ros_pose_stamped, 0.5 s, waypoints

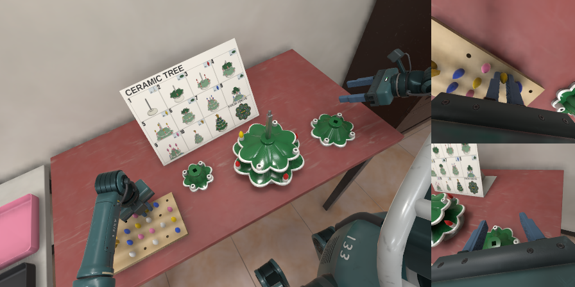R 470 -311 949, 74 42 -53, 49 -87 0, 65. L 479 425 830, 0 0 -100, 34 -94 0, 14. Base. Camera 128 231 1518, 56 -13 -82, -43 -89 -15
right_pose: {position: {x: 0.4696, y: -0.3114, z: 0.9492}, orientation: {x: -0.846, y: -0.221, z: -0.470, w: 0.126}}
right_gripper: {position: 0.0647}
left_pose: {position: {x: 0.4791, y: 0.4248, z: 0.8302}, orientation: {x: 0.985, y: 0.175, z: -0.001, w: 0.002}}
left_gripper: {position: 0.0138}
base: {forward: 0.0000, left: 0.0000, turn_left: 0.000}

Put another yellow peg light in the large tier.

right_pose: {position: {x: 0.4695, y: -0.3116, z: 0.9491}, orientation: {x: -0.846, y: -0.221, z: -0.470, w: 0.126}}
left_pose: {position: {x: 0.4780, y: 0.4245, z: 0.8711}, orientation: {x: 0.985, y: 0.175, z: -0.001, w: 0.003}}
left_gripper: {position: 0.0095}
